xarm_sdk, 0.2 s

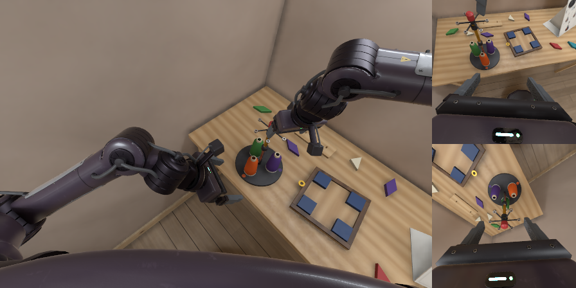R 508 -170 366, 35 4 -94, -22 97 -4, 88. L 358 -8 332, 32 -58 -75, -88 -48 -1, 105. Base. Camera 127 5 831, 57 5 -82, 8 -100 0
right.set_servo_cartesian([507.9, -169.6, 365.6, -177.7, 20.2, -166.4])
right.set_gripper_position(678)
left.set_servo_cartesian([357.5, -7.7, 332.2, -179.6, -41.4, -61.8])
left.set_gripper_position(809)
base.move(0.0, 0.0, 0.0)

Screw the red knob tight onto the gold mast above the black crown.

right.set_servo_cartesian([473.4, -173.6, 367.0, -171.3, 25.6, -153.5])
right.set_gripper_position(850)
left.set_servo_cartesian([358.2, -7.6, 332.0, -179.5, -41.4, -61.7])
left.set_gripper_position(848)
base.move(0.0, 0.1, 0.0)
